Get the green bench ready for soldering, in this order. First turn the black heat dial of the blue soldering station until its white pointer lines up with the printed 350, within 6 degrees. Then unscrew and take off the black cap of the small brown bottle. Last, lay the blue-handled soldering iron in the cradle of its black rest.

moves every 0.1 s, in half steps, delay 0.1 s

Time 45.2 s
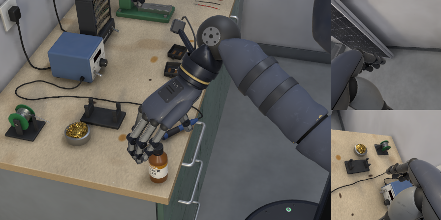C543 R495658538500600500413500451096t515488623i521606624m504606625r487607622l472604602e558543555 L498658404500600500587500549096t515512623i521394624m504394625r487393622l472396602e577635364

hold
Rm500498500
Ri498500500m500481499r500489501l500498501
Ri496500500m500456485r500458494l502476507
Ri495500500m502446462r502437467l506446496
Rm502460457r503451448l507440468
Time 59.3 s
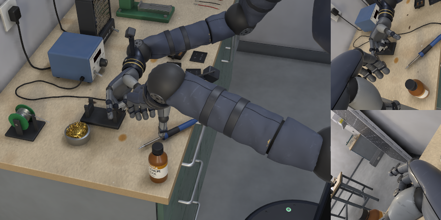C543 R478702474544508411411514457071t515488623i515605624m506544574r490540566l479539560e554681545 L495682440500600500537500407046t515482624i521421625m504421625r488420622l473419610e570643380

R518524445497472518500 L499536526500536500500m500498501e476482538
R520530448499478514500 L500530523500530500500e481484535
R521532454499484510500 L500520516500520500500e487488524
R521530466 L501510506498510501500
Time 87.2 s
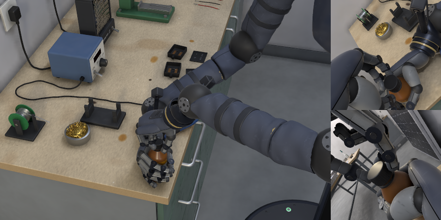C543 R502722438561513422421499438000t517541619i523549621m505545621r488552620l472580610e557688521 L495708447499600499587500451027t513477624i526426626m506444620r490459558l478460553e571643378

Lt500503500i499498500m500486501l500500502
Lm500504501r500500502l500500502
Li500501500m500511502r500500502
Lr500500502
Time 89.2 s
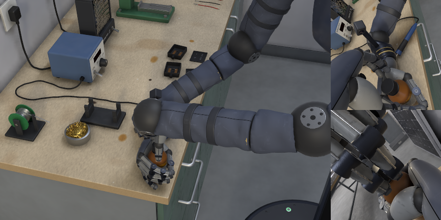C543 R502722437563514424423500436000t516541619i521550622m505545621r488551620l472580610e555687520 L495707446500600500508500400055t515488624i524418625m506419625r490460566l479461559e564642393

Lt500488500i500512500m500512500
Lt500488500i500512500m500512500
Lt500489500i500512500m500513500
Lt500491500i500512500m500513500
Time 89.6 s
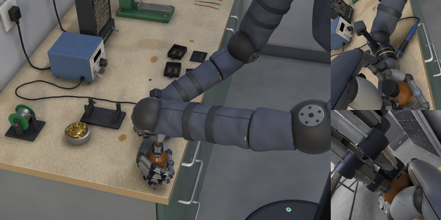C543 R502722437563514424423500436000t516541619i521550622m505545621r488551620l472580610e555687520 L495708447500600500508500400035t515479624i524428625m506429626r490460566l479461559e564642395

Lt500491500i500511500m500511500
Lt501493498i499502499m500502498r500500499
Lt503475490i498509495m499508493r500500497l500500498
Lt505459479i497517491m499516489
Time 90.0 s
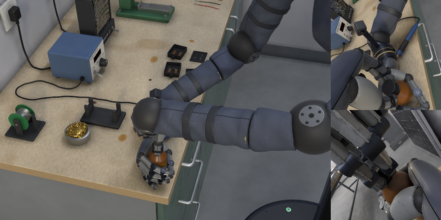C543 R502722437563514424423500436000t516541619i521550622m505545621r488551620l472580610e555687520 L495708447500600500508500400021t515474625i524437626m506439626r490460566l479461559e564642394

Lt506459479i497520491m499518490r500500497l501500497
Lt506459479i496524491m499521490r500500497
Lr500500497l501500498
Lr500500497l500500498
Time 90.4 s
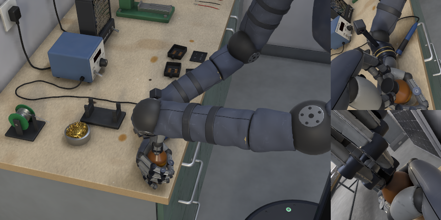C543 R502722437563514423423500437000t516541619i521550622m505545621r488551620l472580610e556687521 L494708447500600500508500400018t515470623i526437625m507438624r490460562l479461556e564642394

Lt504458478r500500497l500500498
hold
Lt503467486i493518493m496517492l500500499
Lt501488497i497506499m498506498r500500501
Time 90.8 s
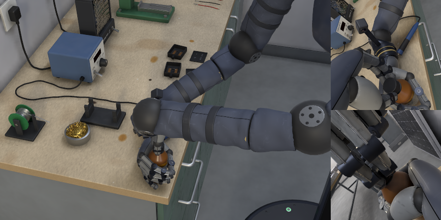C543 R502723437562514423422499437000t516541619i521550622m505545621r488551620l472580610e556688521 L494708447499600500508500400018t517471624i528438625m510439625r490460559l479461554e564642394

Lt500501500i501499500m501499500l500500501
Lt500502500i502498500m501497500
Lt501502500i501497500m502496500
Rt503528485i499484491r500499500 Lt501503500i501496500m501496500
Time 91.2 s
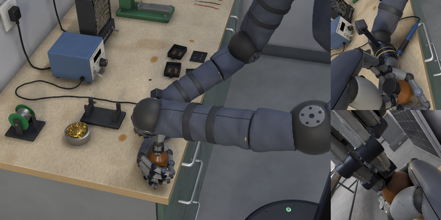C543 R502723437562514423422500437000t516541619i521550622m505545621r488551620l472580610e556687521 L494708447500600500508500400023t516474624i529436625m510437625r491460560l479461554e564642394

Lt500506500i498493500m499492500r500500502l500500502
Lt499505500i497494500m497493500l501501502
Lt498502500i496496500r500500502l501501503
Lt499499500i497499500m498499500r500500502l500500502
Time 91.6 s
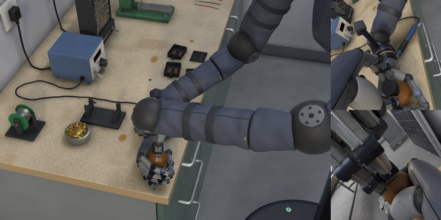C543 R502722437563514423423500437000t515541619i520550621m505545621r488551620l472580610e556687520 L495708447500600500508500400036t516480624i527429625m509429625r491460561l479461556e564642394

Lm498500500r500500502l500500502
Lr500500502
Lr500500502l500500502
hold
Lr499500502
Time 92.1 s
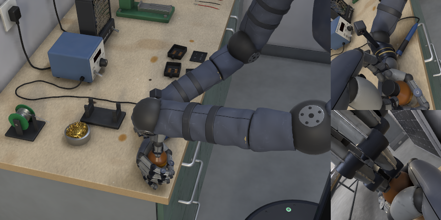C543 R502722437563514424423500436000t515541619i520550621m505545621r488551620l472580610e555687520 L495708447500600500508500400036t515479624i524428625m506428625r491460565l479461560e564642394

hold
hold
Rt503527486 L502498496
L504498495
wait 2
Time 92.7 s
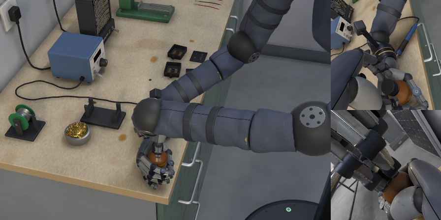C543 R502722437563514424423500436000t515541619i520550621m505545621r488551620l472580610e555687520 L495708447500600500508500400036t515479624i524428625m506428625r490460566l479461560e564642393

Lt500496500i500504500m500504500
Lt500488500i500512500m500512500
Li500512500
Lt500491500i499506500m500505500
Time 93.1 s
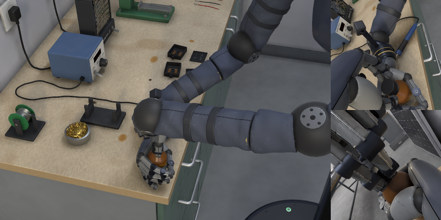C543 R502722437563514424423500436000t515541619i520550621m505545621r488551620l472580610e555687520 L495708447500600500508500400027t515474624i524433626m506433625r490460566l479461560e564642393

Lt500491497i499504498m500503498r500500499
Lt503473489i497513495m499512494r500500497l501499498
Lt505459479i496521491m499520490l501500497
Lt506456477i496523490m499522489r500500497l501500497
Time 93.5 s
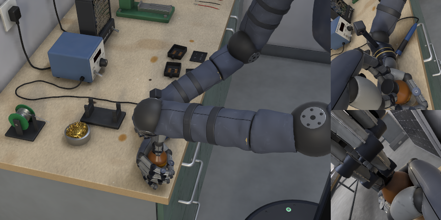C543 R502722437563514424423500436000t515541619i520550621m505545621r488551620l472580610e555687520 L495708447500600500508500400020t515471624i524437626m506436625r490460565l479461559e564642393

Lt506456476i496526489m499523488r500500497l501500497
Lr500500497
Li495525489r500500497l500500498
Lt505457477i493521491m494522489r500499497l500500498
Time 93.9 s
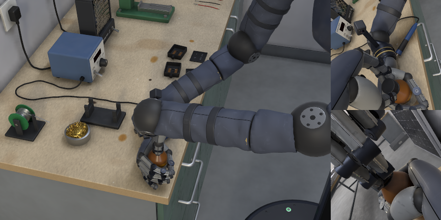C543 R502722437563514424423500436000t515541619i520549621m505545621r488551620l472580610e556687520 L495708447500600500508500400018t516471624i527438625m511437625r490460561l479461555e564642393

Lt504460480i492518492m494520490l500500498
Rt502527486 L503500501500498500500t504465484i493516494m494518492r500499498l500499498
L502500499500486500500t505466485m494517492r500499498
L502500499499470498500i497517494l500499499e510498463
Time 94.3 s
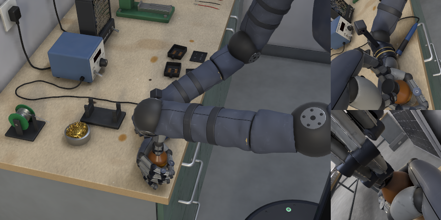C543 R502723437563514423423500437000t515541619i520549621m505545621r488551620l472580610e556687521 L495708447500600500509500400019t515471624i524438625m510437625r490460558l479460553e565643393

L502500499500462500500r500499499l500499499
L500500500500462500500t507465484i496518493r500499499l500499499
L497500499500462500500t509464483m501518491r500499499l500499499
L498498501500464500500
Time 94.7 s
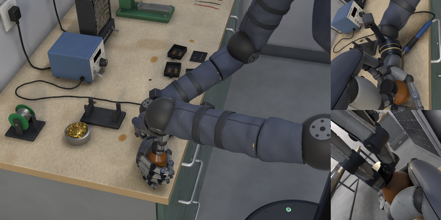C543 R502722437563514424423500436000t515541619i520550621m505545621r488551620l472580610e555688521 L495708447500600500532500405018t512470624i525439625m505436625r490458557l478459552e567642385

L500498500501476502500
Lt513463483i497518493m498520491r499499499
L499500498500498500500
hold
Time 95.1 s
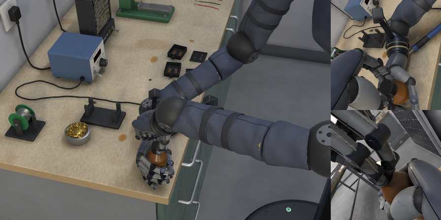C543 R502722437564513424423500436000t515541619i520550621m505545621r488551620l472580610e555687520 L495708447500600500547500412018t509470623i524439625m507435625r490458556l478458551e569642381

Lt515464483
L498500501500496500500t516465484i496517493
L498498501500486500500
L499498498500474500500e501484486
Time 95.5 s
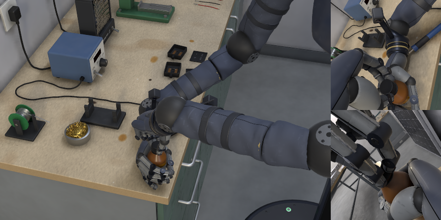C543 R502722437564513424424500436000t515541619i520550621m505545621r488551620l472580610e555687520 L495708447500600500548500412017t510470624i525439625m505436625r489457556l478458551e569642381

Rt502526487 L499498498500466500500
L498498501500466500500
L498500501500478500500t517466485m500517492
hold
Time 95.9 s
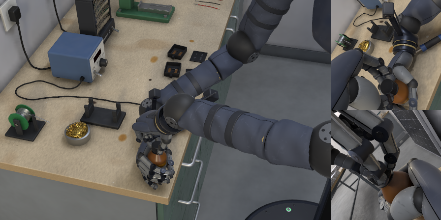C543 R502722437564513424424500436000t515541619i520550621m505545621r488551620l472580610e555687520 L495708447500600500565500424016t509469623i526440625m505437625r489457556l478458551e569639379

Lt520466485
hold
L499498498500496500500t521467485i494516493
L499498498500486500500
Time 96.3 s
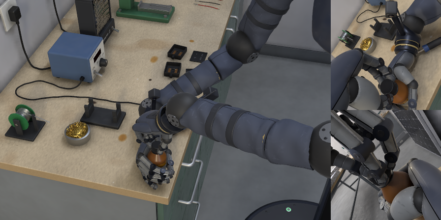C543 R502722437564513424424500435000t515541619i520550621m505545621r488551620l472580610e555687520 L495708447500600500567500426016t509469623i526440625m505437625r489457556l478458551e569639378

L497498499500476500500
L497500499498470501500t521466484i495517493
L497498499498470501500
L498498497500480500500
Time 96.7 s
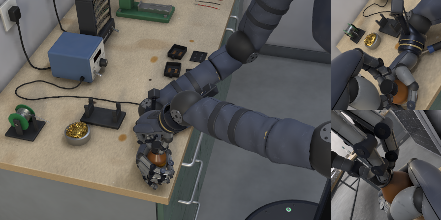C543 R502722437564513425424500435000t515541619i520550621m505545621r488551620l472580610e554687520 L495708447500600500576500435017t509470623i525440625m505437625r489457556l478458551e569638378

L498500497500490500500t521465483i496518492
L499500498
Li496522491m501514493
L503500505499496498500t502463482i496526489
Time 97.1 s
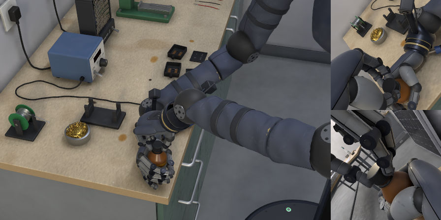C543 R502722437564514424423500436000t515541619i520549621m505545621r488551620l472580610e555687520 L494708446499600500581501441016t526470624i524436626m504442624r489457556l478458551e569639377

L504500507499480498500t496465484
L506498506501462497500t493466485m500507496
L506498506501452497500t492467485e499512510
L503498505500448500500t491467486i496525490e498514515
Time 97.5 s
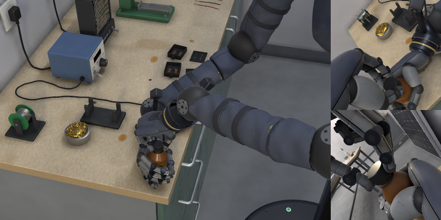C543 R502722437563513423423499437000t515541619i520549621m505545621r488551620l472580610e556688521 L494708446500600500589500454014t531468623i524436626m505444623r489457556l478458551e570640378

L501500506500448500500t492468486i496524490m501507496
Rt501526487i499485492r500498499 L500500504501450497500t492468486i496523491
L502500503501450497500t493468486i496522491
L502500503499450498500e502538538
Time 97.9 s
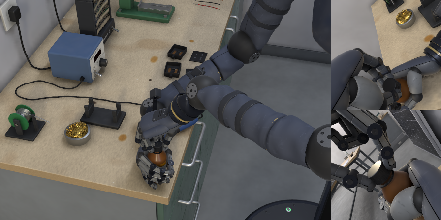C543 R502722437563513423423500437000t515541619i521550621m505545621r488551620l472580610e556688521 L494707446500600500599501489017t524470624i525436626m505441624r489457556l478458551e569644381

Ri498487494r500499500 L501500502499450498500
L501500502499448498500
L500500500500448500500t502465484m500514494
L500500500500450500500
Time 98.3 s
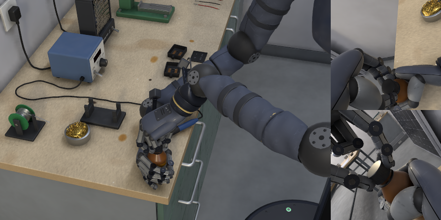C543 R502723437563514424423501436000t515542619i522550622m505545621r487551620l472580610e555688521 L495707446500600500597500526018t515471624i525438625m506438625r489457556l478458551e569650389

L502500499499450498500
L502500499499448498500t506464484i495519492m500515493e486496551
Rt500525488i498486493 L502500499499448498500
L499500498499452498500t505472490i496515495m500512495
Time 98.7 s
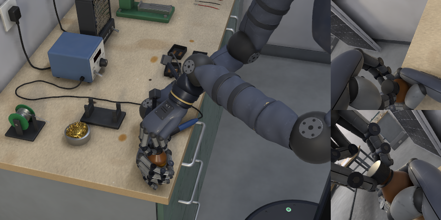C543 R502723437563514424423501436000t515542619i522550622m505545621r487551620l472580610e555688521 L495707446499600501580500559018t514471624i525438625m506438625r489457556l478458551e568652399

L502500499499470498500t502490498i500505499m499504499
L502500499t500501500i501500500m499499500
Lt500501500i501498500m500498500
Lt500502499i500496500m500496500
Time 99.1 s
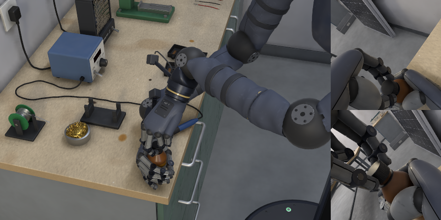C543 R502723437563514424423500436000t515541619i521550622m505545621r487551620l472580610e555687521 L495707446499600500565500576021t513473625i525438625m506438625r489457556l478458551e566651406

Lt500502499i500495500m500495500
Lt501510499i500488500m500488500r500502504l501502504
Lt502514500i499487500m500487500r500501503l500501503
Lt502509500i499490500r500502506l501502505
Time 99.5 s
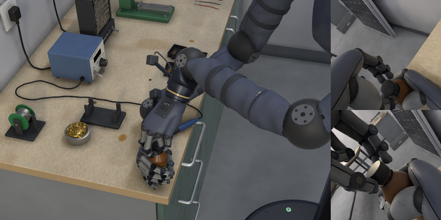C543 R502723437563514424423500436000t515541619i521550622m505545621r487551620l472580610e555687521 L495707446500600500565500576032t513478624i525431625m506431625r490458556l478459552e566651406

Lt501503500l500500503
Ll500500503
Lr500500502l500500502
Lm501500500r500500502
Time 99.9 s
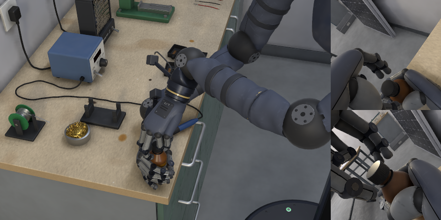C543 R502723437563514424423500436000t515541619i521550622m505545621r487551620l472580610e556688521 L495707446500600500565500576051t515487624i524421625m506421625r490460562l478460557e566651406

Ll501500501
L500500500500506500500r500500502l501500501
L500498500500540500500e503494456
L499498498500576500500r500500502l500500501
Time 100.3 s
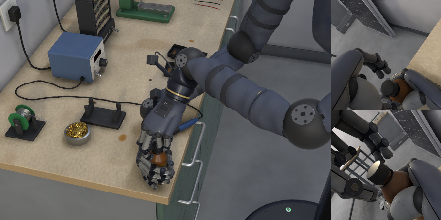C543 R502723437563514424423500436000t515541619i521550622m505545621r487551620l472580610e556688521 L495707446500600500566500575050t515486624i524421625m507421625r490460564l478460558e566652406

L502500496500594500500l500501501e514484405
L502500496502598499500
L502500499502600499500
L501500502500598500500e512466434
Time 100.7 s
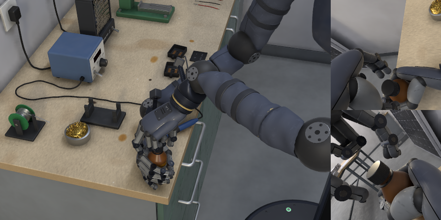C543 R502723437563514424423500436000t515541619i521550622m505545621r487551620l472580610e556688521 L495707446500600500598500522050t515486624i524421625m507421625r490460566l478461560e569648388

L500498500501590502500
L502498499502584499500
L501500497502578499500
L499498498503570501500
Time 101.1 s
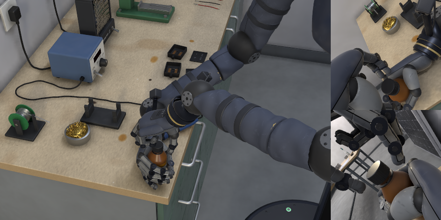C543 R502723437563514424423500436000t515541619i521550622m505545621r487551620l472580610e556688521 L495708446501600499590499457050t515486624i524421625m507421625r490460566l478461560e570641378

L497498499503566501500
L498498501503566501500
L500500500500568500500
L500500500500570500500
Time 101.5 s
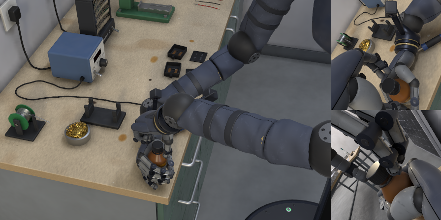C543 R502723437563514424423500436000t515541619i521550622m505546621r487551620l472580610e556688521 L495707446500600500558500419050t515486624i524421625m507421625r490460566l478461560e568640380

L501500502500572500500
L500500500500574500500
L500500500500568500500
L501498502501544502500
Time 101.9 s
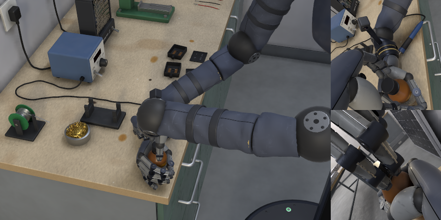C543 R502723437563514424423500436000t515541619i521550622m505546621r487551620l472580610e556688521 L495707446500600500510500400050t515486624i524421625m507421625r490460566l478461560e564642393

hold
Rt501524488r500498499 L501500497
hold
Lt500496500i500504500m500504500
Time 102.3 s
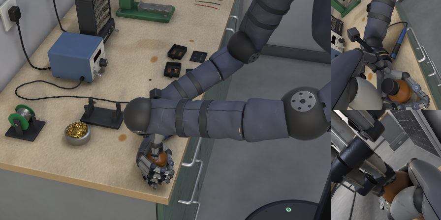C543 R502723437563514424423500436000t515541619i521550622m505545621r487551620l472580610e556688521 L495707446500600501490500400050t515486624i524421625m507421625r490460566l478461560e562640401

Lt500495500i500505500m500505500
Lt500495500i500505500m500505500
Lt500496500i500505500m500505500
Lt500497500i500505500m500505500
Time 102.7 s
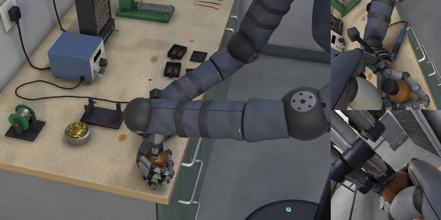C543 R502723437563514424423500436000t515541619i521550622m505545621r487551619l472580610e556688521 L495707446500600500490500400042t515482624i524426625m507426625r490460566l478461560e562640401

Lt500497500i500505500m500505500
Lt500497500i500505500m500505500
Lt500496500i500505500m500505500
Rt501524489i498485492r501500500 Li500505500m500505500
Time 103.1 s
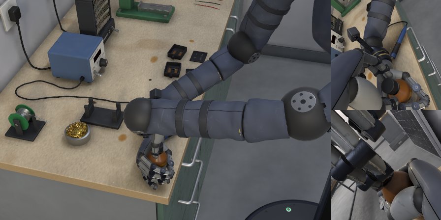C543 R502723437563514424423500436000t515541619i521550622m505545621r487551619l472580610e556688521 L495707446500600500490500400032t515479624i524432625m507432625r490460566l478461560e562640401

Lt500496500i499500500m500505500
Lm500499500
Ri498487494r500498499 Lt500496501m500499500
Lt500496501
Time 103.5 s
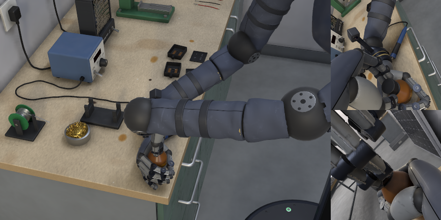C543 R502723437563514424423500436000t515541619i522549621m505545621r488552620l472580610e555688521 L495707446500600500490500400025t515474624i524433626m507435626r490460566l478461560e562640401

Ri498486493l500499500 Lt500496500
Ri500482490r500500501 L500500500500498500500t500498499i500502499m500502499
Ri499483491 L500500500500482500500t500494498i500504499m499504499r500500498l501499499
Ri498486493r500499500 L500500500500466500500t500492498i500506499m499505498r500500497l501499497e516506446
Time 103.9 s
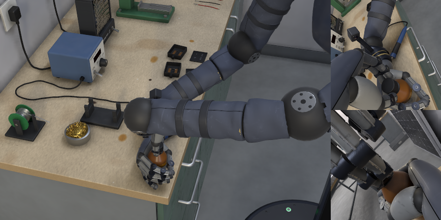C543 R502723437563514424423500436000t515541619i521549621m505546621r488551620l472579610e556688521 L495707446500600500491500400023t515472625i523433626m507434626r490460566l478461560e562640401

L502500499500454500500
L500498500500446500500i499504499r500500497l501500497
L501498502500438500500t502492498r500500497
L501498502500432500500l500500498
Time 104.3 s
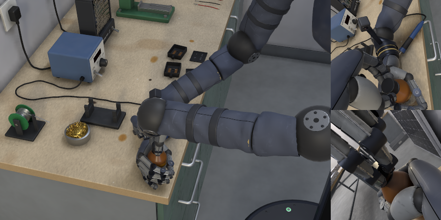C543 R502723437563514424423500436000t515541619i521549621m505546621r487552620l472579610e555687520 L495707446500600499522499403021t514471624i524435625m506436625r490460563l479460557e566642388

L501498502503430501500r500500497l500500498
L501498502503432501500e512494467
L501500502502430499500r500499497l500499498e519526486
L501500502499426498500e525552503
